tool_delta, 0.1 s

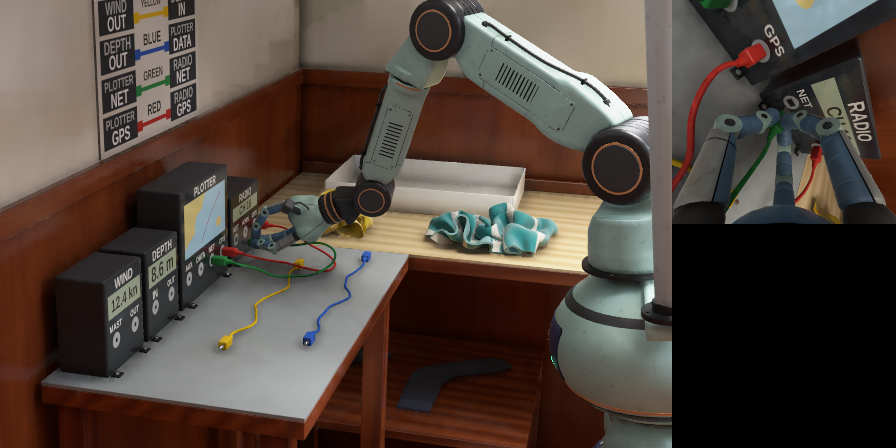R -139 609 1934, -87 44 23, 1 -45 89, 6, tips 0 -14 145, 4 1 142, -12 7 146. Base. Camera 1487, 1 29 96, 100 -2 0

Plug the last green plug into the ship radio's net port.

R500500500500500500494t499516491i499499499m516480485 B500500500
